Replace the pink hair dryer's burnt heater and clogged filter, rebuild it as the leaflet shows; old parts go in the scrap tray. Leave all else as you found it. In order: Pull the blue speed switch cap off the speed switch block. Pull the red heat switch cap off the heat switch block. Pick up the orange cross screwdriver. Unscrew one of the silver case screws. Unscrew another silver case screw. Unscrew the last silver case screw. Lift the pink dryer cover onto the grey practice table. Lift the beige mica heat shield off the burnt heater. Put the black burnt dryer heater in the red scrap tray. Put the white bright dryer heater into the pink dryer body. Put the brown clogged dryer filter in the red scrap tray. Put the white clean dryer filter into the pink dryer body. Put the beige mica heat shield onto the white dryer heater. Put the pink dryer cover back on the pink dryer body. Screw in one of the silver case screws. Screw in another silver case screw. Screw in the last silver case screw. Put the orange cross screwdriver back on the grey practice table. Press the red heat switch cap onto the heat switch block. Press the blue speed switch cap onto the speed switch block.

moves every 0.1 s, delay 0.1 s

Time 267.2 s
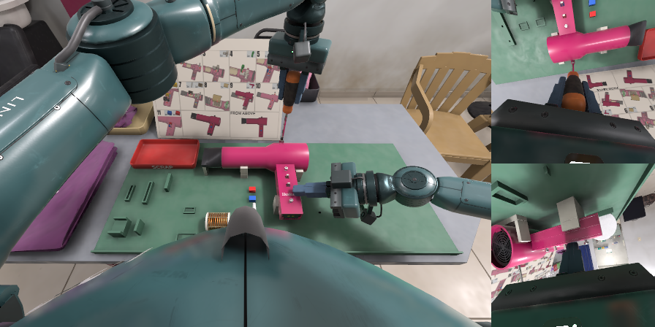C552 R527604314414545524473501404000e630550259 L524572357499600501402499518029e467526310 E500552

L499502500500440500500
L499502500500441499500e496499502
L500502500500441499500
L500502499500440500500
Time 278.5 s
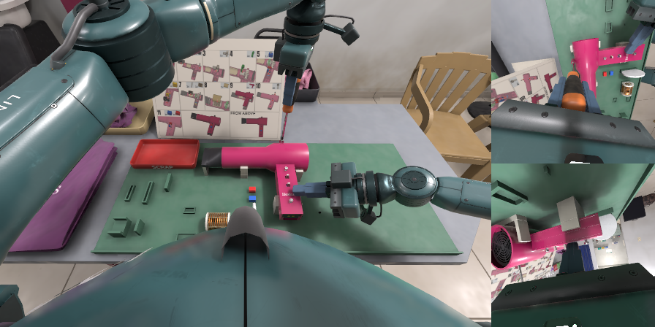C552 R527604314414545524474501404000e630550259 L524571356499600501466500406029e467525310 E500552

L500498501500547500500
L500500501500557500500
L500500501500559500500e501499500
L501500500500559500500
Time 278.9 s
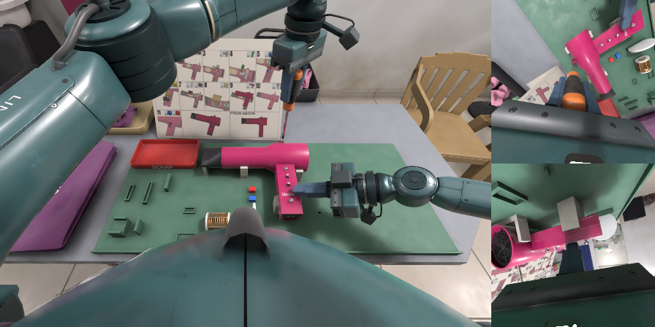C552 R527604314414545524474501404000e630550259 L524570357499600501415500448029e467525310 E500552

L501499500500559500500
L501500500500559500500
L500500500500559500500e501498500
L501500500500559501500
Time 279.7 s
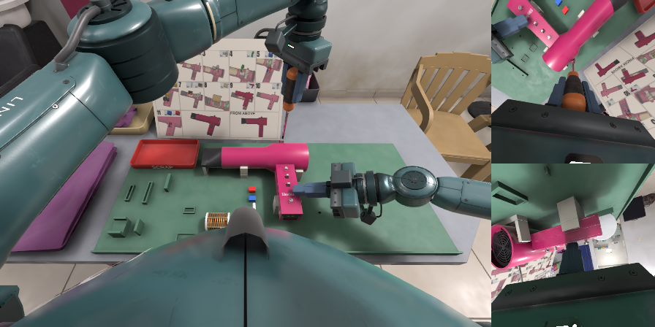C552 R527604314414545524474501404000e630550259 L525570357499600501476499597029e468526310 E500552

L500500500500559500500
L500500500501559500500
L500500499500559500500
L500500500500559500500e500499500
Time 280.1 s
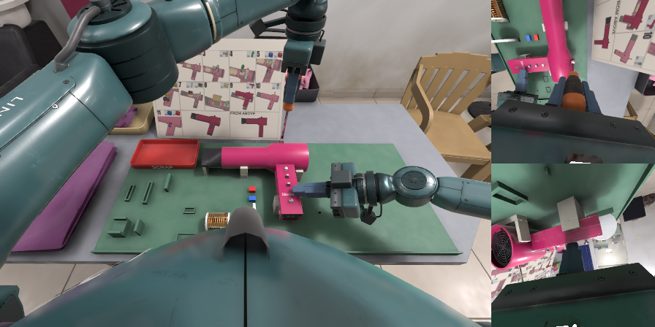C552 R527604314414545524474501404000e630550259 L525570356499600501560500580029e467526310 E500552

L500500500500560500500
L499500500501560500500
L499500500501559500500
L500500501500559500500e500498499
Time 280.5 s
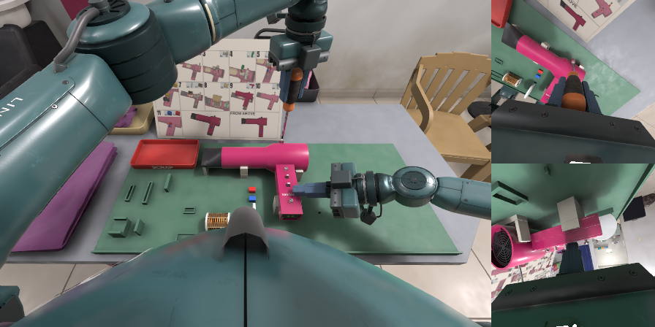C552 R527605314414545524474501404000e630550259 L525570356500600501600500504029e466527310 E500552

L500500501500555500500
L500500500500535500500
L500500500500513500500
hold
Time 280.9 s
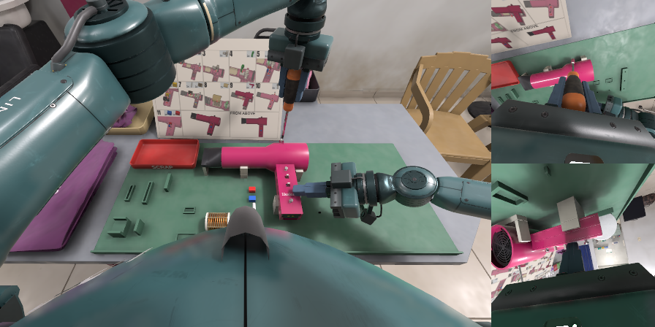C552 R527604314414545524474501404000e630550259 L525570356500600501588501453029e467526310 E500552

hold
L500504500
L500507500500496500500
L500505500500476500500
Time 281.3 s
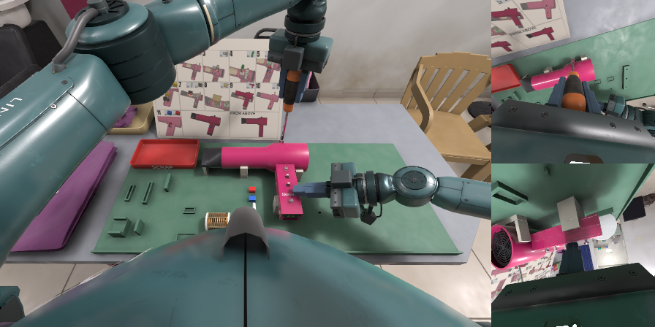C552 R527604314414545524474501404000e630550259 L525572356499600501589501455029e466527310 E500552

L500502500500453500500
L501502501499442500500e500499498
L501502501499440500500
L501502500499440500500
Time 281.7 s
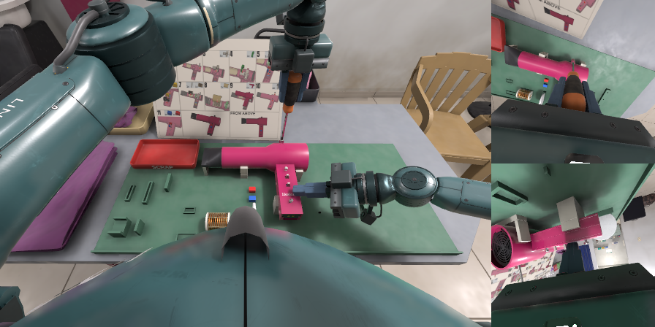C552 R527605314414545524474501404000e630550259 L525572356499600501592500540029e467527310 E500552

L501502500500440500500
L500502501499440500500e501500499
L500502501499440500500
L501502501499440500500
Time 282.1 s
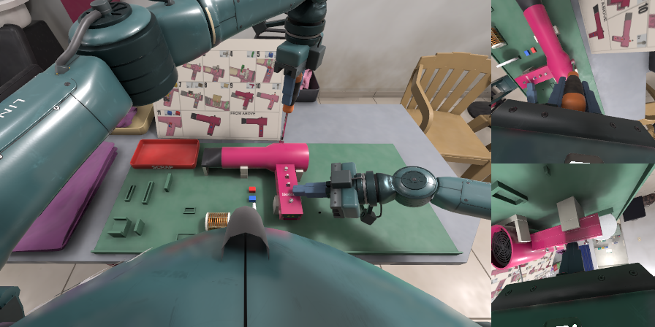C552 R527604314414545524474501404000e630550259 L525572357499600501538499593029e467527310 E500552

L501502500500440500500e501499500
L500502500500440500500
L500502501499440499500
L500502501499440499500
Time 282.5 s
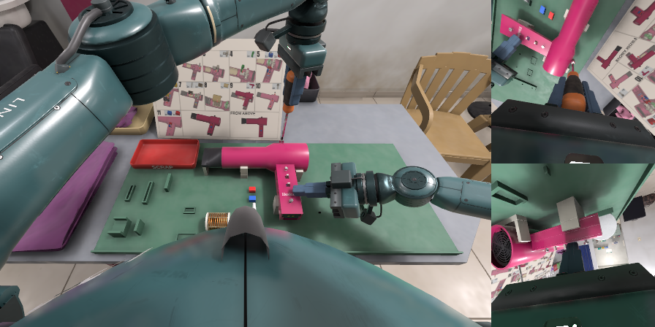C552 R527604314414545524474501404000e630550259 L525571357499600501443499582029e467527310 E500552

L500502501500440500500e499498499
L500502500500440500500
L500502501500440499500
L500502501500440499500
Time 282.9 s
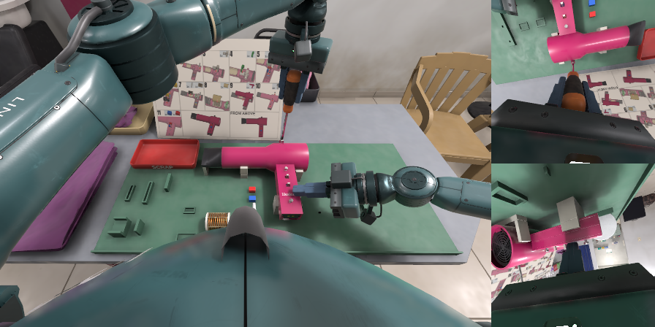C552 R527604314414545524474501404000e630550259 L525571357499600501400499508029e467526310 E500552

L500502501499440499500e499499500
L500502500500440499500
L500502500500440500500
L500502500500440499500
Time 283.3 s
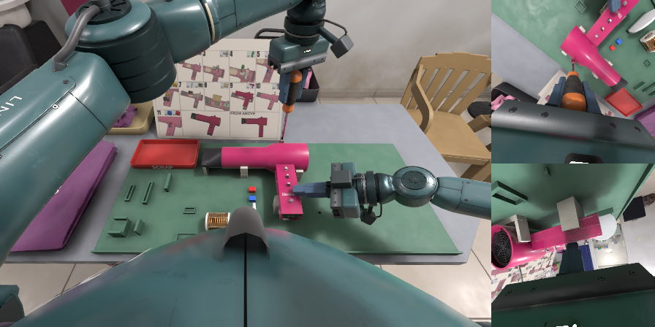C552 R527604314414545524474501404000e630550259 L524571357499600501423500436029e467526310 E500552

L500501500500444499500e497499501
L500498501500465500500
L501495501500491500500
L501495501500522500500
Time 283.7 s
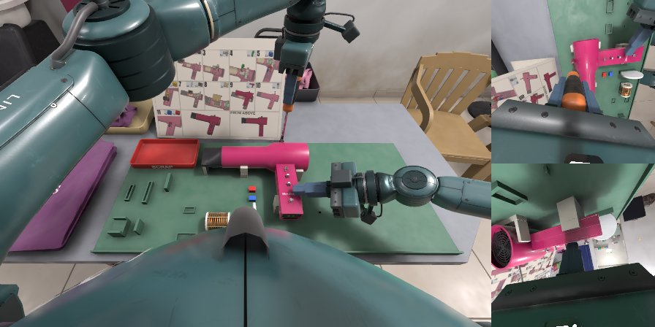C552 R527604314414545524473501404000e630550258 L524570357499600501465500406029e467525309 E500552

L500498501500546500500
L500500500500557500500
L500500500500559500500e499497500
L500500501500559500500
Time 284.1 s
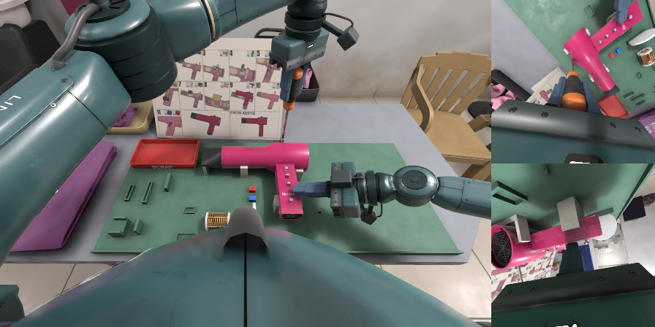C552 R527604314414545524474501404000e630550259 L525570357499600501410500457029e467525310 E500552

L501499501500559500500
L501500500500559500500
L501500500501559500500
L501500500500560500500e501500499
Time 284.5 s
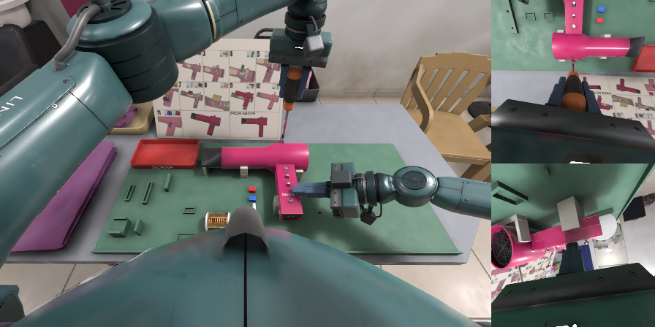C552 R527604314414545524474501404000e630550259 L525570357500600501410499543029e467526310 E500552

L500500500500560501500
L500500500501559501500
L501501499500559500500e500499500
L500500500500559500500
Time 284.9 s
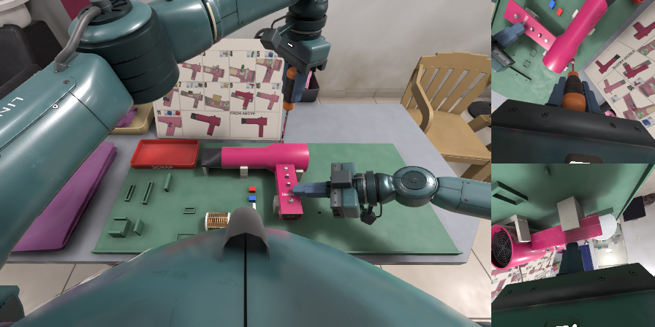C552 R527604314414545524474501404000e630550259 L525570356499600501476499597029e468526309 E500552

L500500500500559500500
L500500499500559500500
L500500500500559500500
L500500500500560500500e500499500
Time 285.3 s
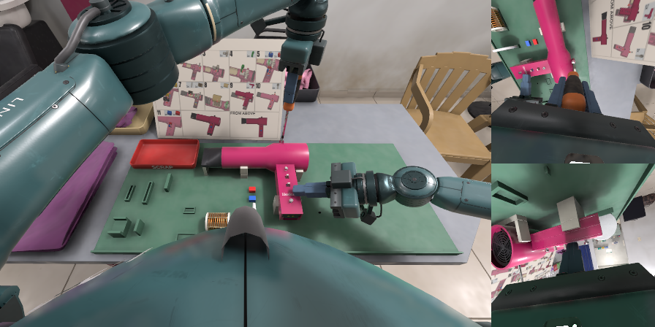C552 R527604314414545524474501404000e630550259 L525570356499600501560500580029e467527310 E500552

L500500500500560500500
L499500500501559500500
L499500500501559500500e498500502
L499500500500559500500
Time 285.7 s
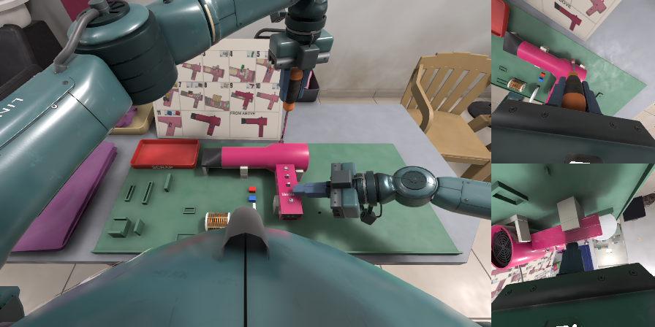C552 R527604314414545524474501404000e630550259 L525570356499600501600501504029e467527310 E500552

L500500500500555500500
L500500501500535500500
L500500501500513500500
hold
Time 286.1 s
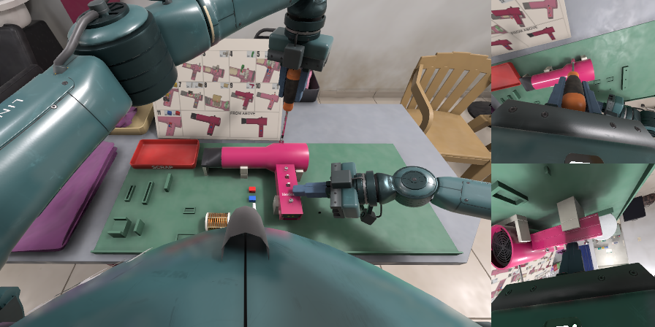C552 R527604314414545524474501404000e630550259 L525570356500600501588501453029e467527310 E500552

hold
L500504500e498497500
L500507500500496500500e499499501
L500504500500476500500
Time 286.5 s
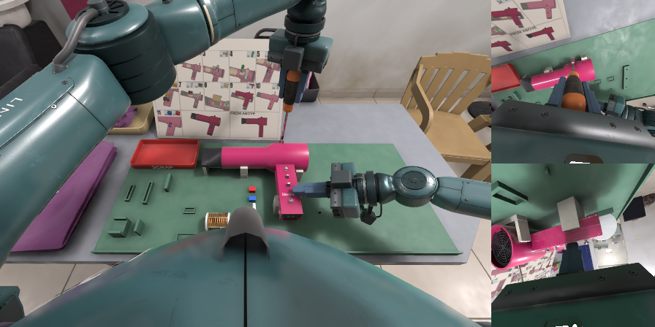C552 R527604314414545524474501404000e630550259 L525571356500600501589501455029e466527310 E500552

L501502500500455500500
L501502501500445500500
L501502501499442500500
L501502501499441500500e501498498
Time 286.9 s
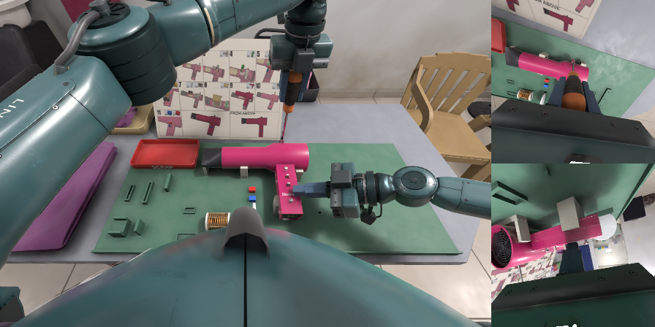C552 R527604314414545524474501404000e630550259 L525571356499600501596500528029e467527310 E500552

L501502501500442500500
L501502501500442500500
L500502501500442500500
L500502501500442500500
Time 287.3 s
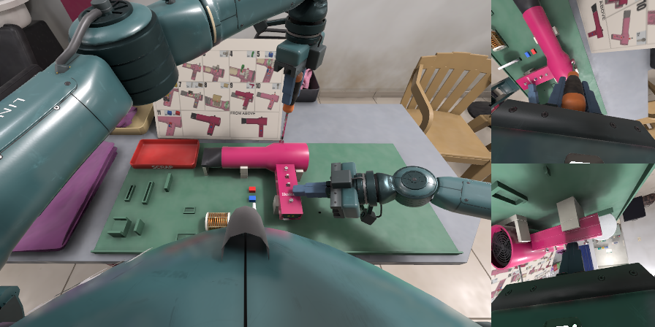C552 R527604314414545524474501404000e630550259 L525571356499600501541499591029e467527310 E500552

L500502501499442500500e501499499
L500502501499442500500
L500502501500442500500
L500502501500442500500
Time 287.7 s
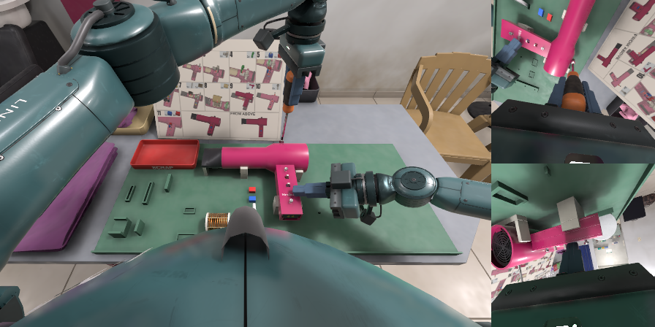C552 R527605314414545524474501404000e629550259 L525572357499600501448499585029e468527310 E500552

L499502501500442500500e499499500
L499502501500442500500
L499502501500442500500
L500502500500442500500
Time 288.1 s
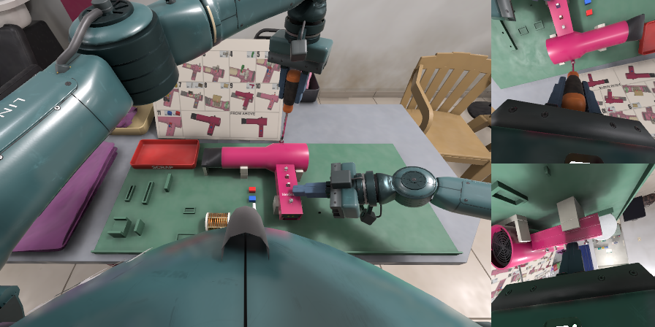C552 R527605314414545524474501404000e630550259 L525571357499600501404499526029e468527310 E500552

L500502500500442499500e497498501
L500502500500442499500
L499502501499442499500
L500502500499442500500
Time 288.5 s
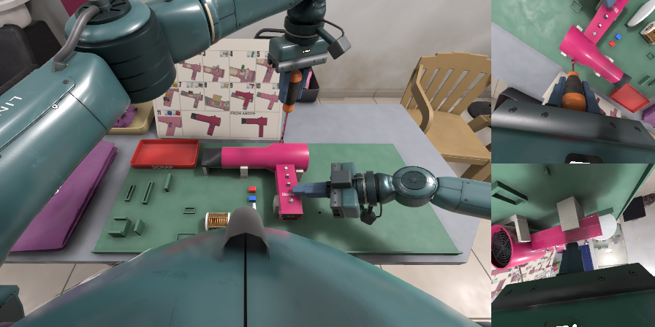C552 R527604314414545524474501404000e630550259 L524571357499600501417500444029e467526310 E500552

L500502500500442500500e499499500
L500502500500442500500
L500502500500446499500
L500502500500466500500
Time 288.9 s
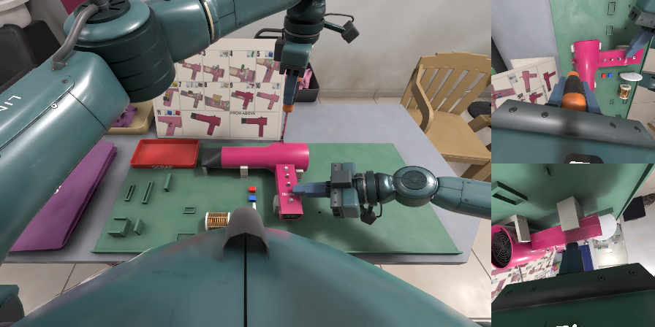C552 R527604314414545524474501404000e630550259 L524571356499600501493501400029e466526310 E500552

L500502500500487500500
hold
hold
L500492501
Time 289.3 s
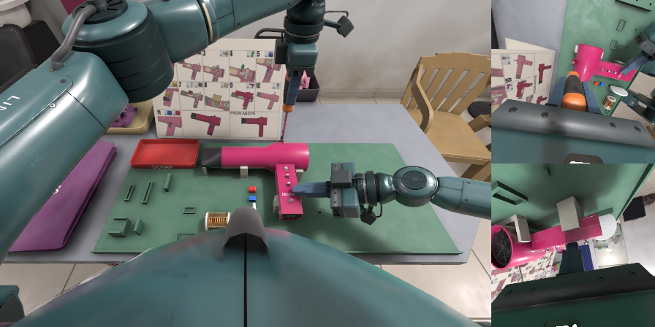C552 R527604314414545524474501404000e630550259 L524571356499600501499501400029e466526310 E500552

L499481501
L493469499500502500500
R501502500 L482465497500504500500e482480502
R501493500 L464475494500506500500e457483508
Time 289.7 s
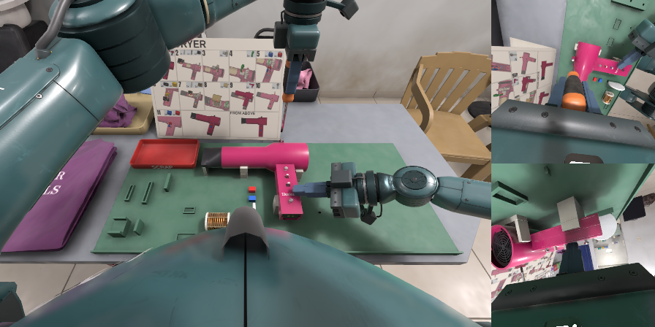C552 R527604314414545524473500404000e629550259 L519558355499600501495501400029e463520310 E500552

R501484501499500499540 L450490491499507500500e439494510
R500483503496502497540 L440497489499509500500e431499506
R501489505490505494540 L436498488499510500500
R502495507486508491540 L435499484499510500500
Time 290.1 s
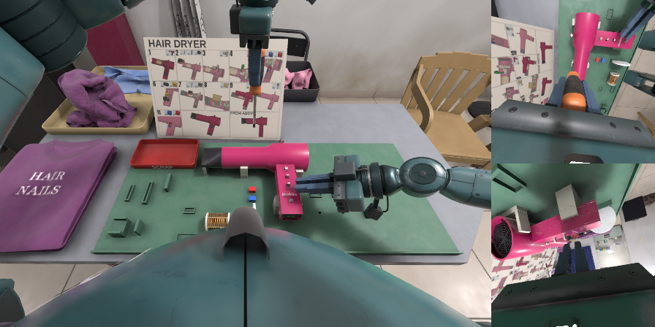C552 R527599315417551523470495405017e630545259 L497557351500600501484501401029e435518312 E500552

R502499508483509490540 L435499480499510500500
R503500510482510489536 L437500475499509501500
R504500510481511488500 L440500470500508501500e440497474
R504500509481511488500e490486523 L443501465500507500500e440494466
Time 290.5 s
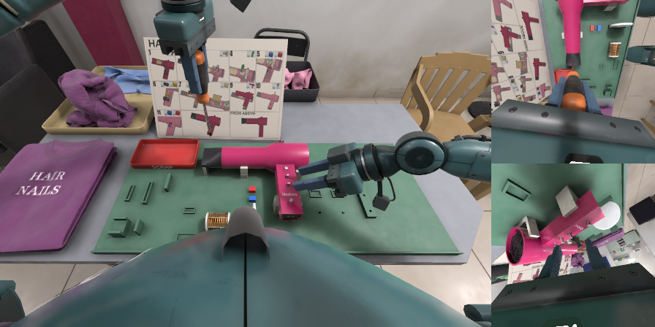C552 R529598318430569518455478414053e627540267 L470557341499600502471501404029e407520304 E500552

R503499508482511489500 L445501460499507500500e445499463
R501499507482511489500 L446502458499507500500
R501500506482510488500 L448502457499506500500
R500499506485511489500 L448502457499506501500
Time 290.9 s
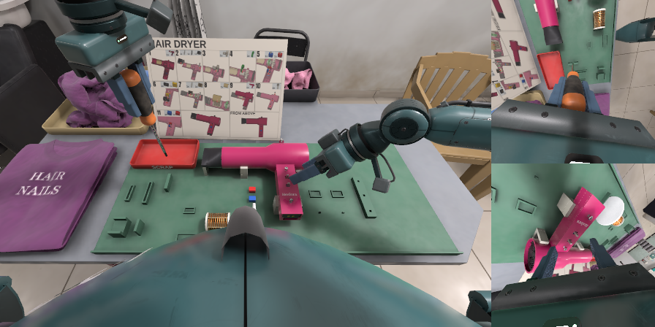C552 R530598322448585506435465432062e622535278 L444558321500600502461502408029e384522287 E500552

R498499507490513491500 L448502457499507501500
R497500507496515492500 L448502458499506500500
R497500508501516492500 L450502459499506500500
R497500507504516492500 L458502465499505500500
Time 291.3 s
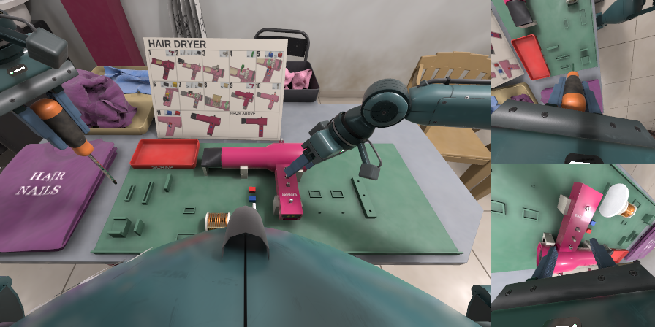C552 R529598325459590511420470448062e617531285 L425559305500600501453501411029e369529262 E500552

R496500507505517492500e488488513 L469501474500504501500
R496500507505517492500e485488515 L482500485500503501500
R495500507504517493500e481490517
R495500506504517493500e479494518
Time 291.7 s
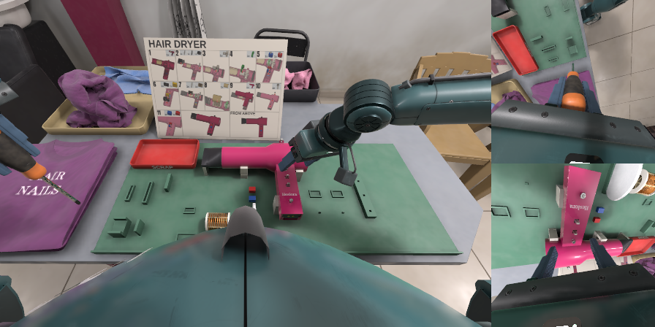C552 R527598328474593526407483469062e610526291 L416559298499600501450501414029e365532250 E500552

R495500505504517492500e478494519 L500500501
R495500505504517492500e477495519
R496500505505517493500e474495518
R497504504504513494500
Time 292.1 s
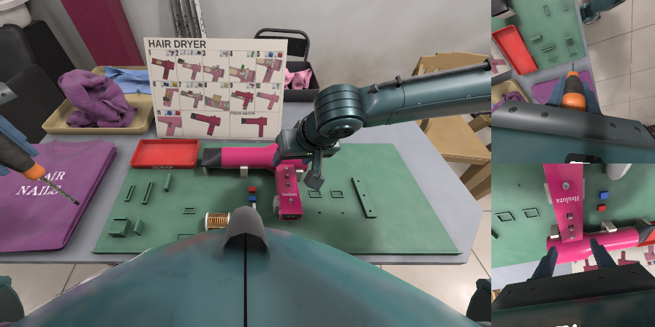C552 R525598330493593536400495493062e600524299 L416559298499600501450500414029e365532250 E500552

R497509503502508496500
R498508501501504498500
R499504500
hold
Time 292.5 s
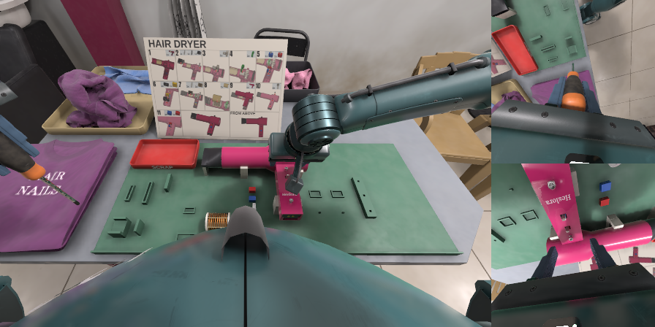C552 R524601331499592539400499500062e595525303 L416559298499600501450500414029e365532250 E500552

hold
hold
R502509500
R503519499499500499500
R502523499
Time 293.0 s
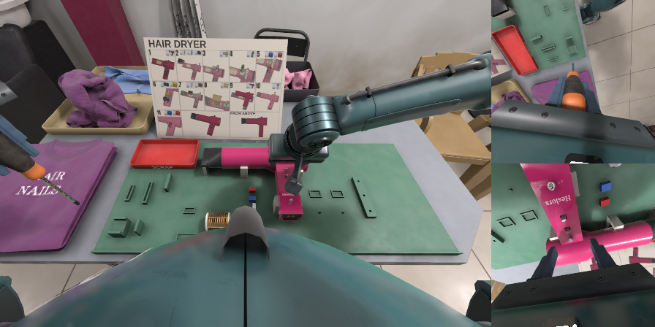C552 R525603331499592538400499500062e595527303 L416559298499600501450500414029e365532250 E500552

R500520500
R500512500
hold
hold
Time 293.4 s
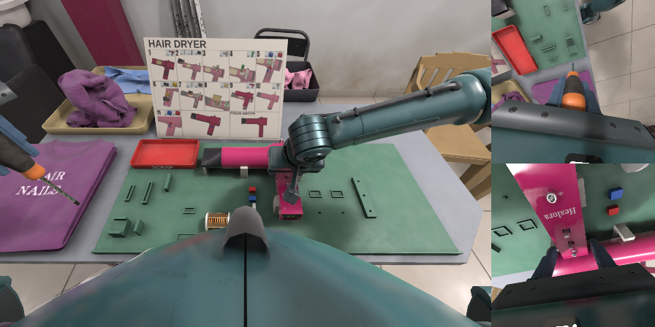C552 R525610331500593538400500500062e594531304 L416559298499600501450500414029e365532250 E500552

R500500499500500500460
R500500500500500500460
R500500500500500500460
R500500500500500500460
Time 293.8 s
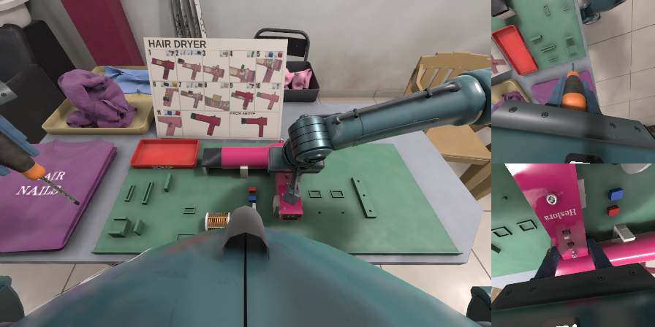C552 R525610331500593538400500500048e594531304 L416559298499600501450500414029e365532250 E500552

R500500500500500500490
R500500500500500500490
R500500500500500500490
hold
hold
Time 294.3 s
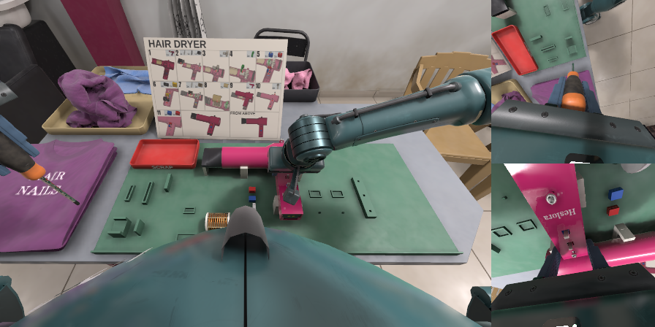C552 R525610331500593538400500500048e594531304 L416559298499600501450500414029e365532250 E500552

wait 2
R500496500
R500493500
R500491500
R500491500e500492499
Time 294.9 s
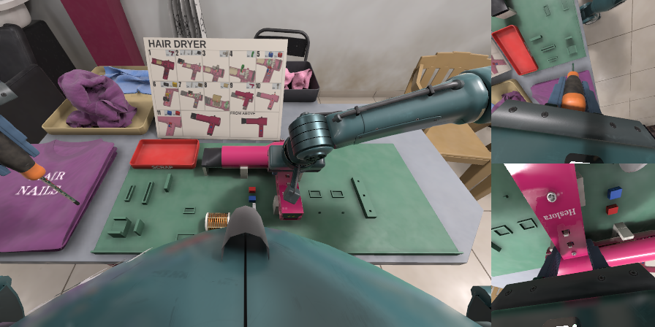C552 R525608331500593538400500500048e595529304 L416559298499600501450500414029e365532250 E500552

R500491500
R500491500
hold
R500498500
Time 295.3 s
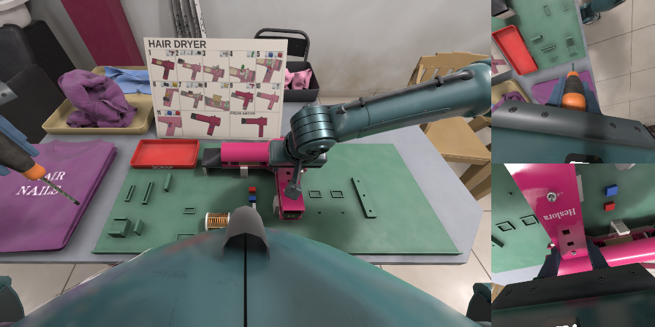C552 R525605331500593538400500500048e595527303 L416559298499600501450500414029e365532250 E500552

hold
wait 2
R500488500
R501475500
R506470501
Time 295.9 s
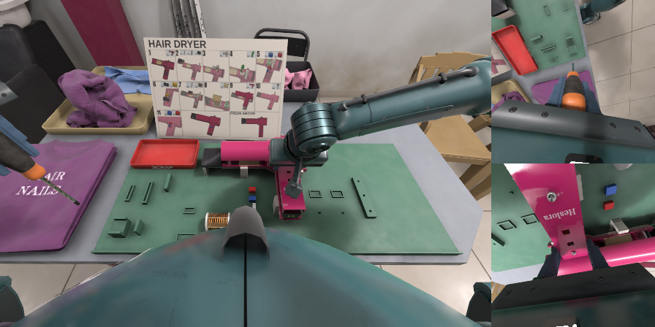C552 R525601330500593538400500500048e596524302 L416559298499600501450500414029e365532250 E500552

R515474501
R530484502e530491477
R545494504e539498468
R552500504e543506462
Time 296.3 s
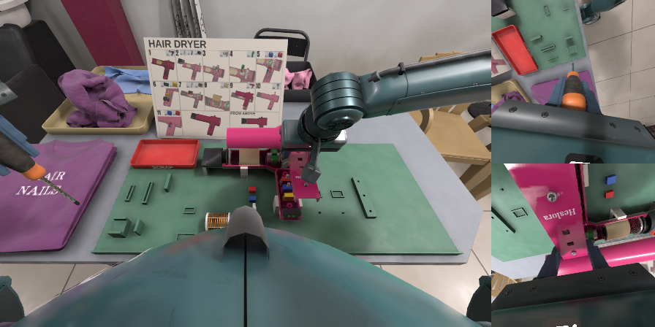C552 R534592331500593538400500500048e608521292 L416559298499600501450500414029e365532250 E500552

R554500504e541508458
R554500504e535509457
R553501504e529511458
R553501504e526512457
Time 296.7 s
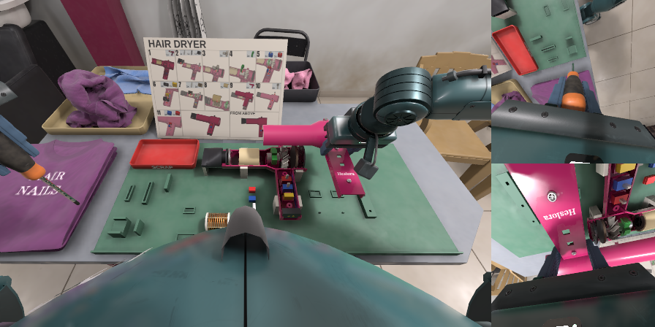C552 R558592333500593538400500500048e623525274 L416559298499600501450500414029e365532250 E500552

R554501504e521512458
R554500505
R551502504
R543513503
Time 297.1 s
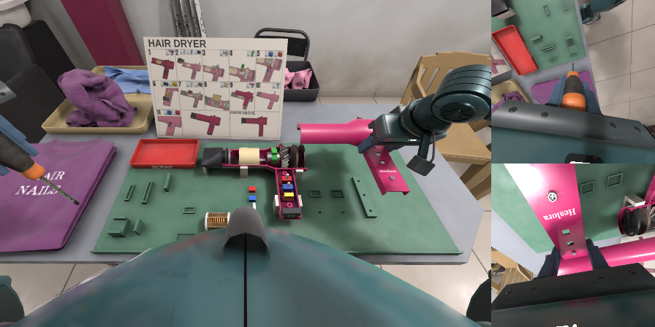C552 R583592335500593538400500500048e631531257 L416559298499600501450500414029e365532250 E500552

R531529502
R517542501500500500500
R506548500
R500542500
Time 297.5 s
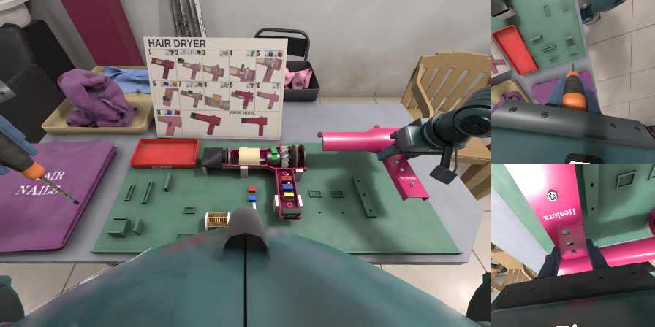C552 R592609336500593538400500500048e632535255 L416559298499600501450500414029e365532250 E500552

R499532500
R499517499
hold
hold
